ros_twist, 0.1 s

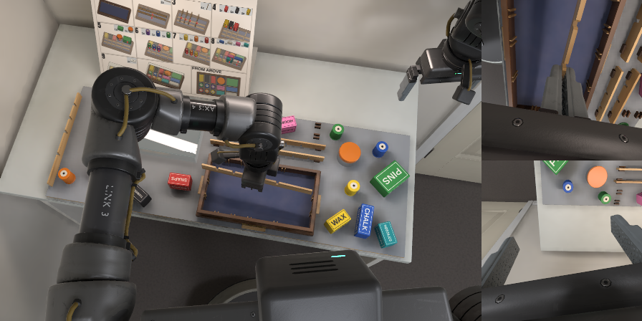R 514 -346 332, 0 0 -100, 0 100 0, 110. L 435 6 118, 0 0 -100, 95 -32 0, 3. Base. Camera 103 57 1113, 35 -2 -93, -8 -100 -1

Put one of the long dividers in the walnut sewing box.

right_twist: {linear: {x: 0.000, y: 0.000, z: 0.000}, angular: {x: 0.00, y: 0.00, z: 0.00}}
right_gripper: {position: 0.110}
left_twist: {linear: {x: -0.008, y: -0.014, z: -0.101}, angular: {x: 0.02, y: 0.01, z: 0.09}}
left_gripper: {position: 0.000}
cmd_vel: {linear: {x: 0.000, y: 0.000}, angular: {z: 0.00}}
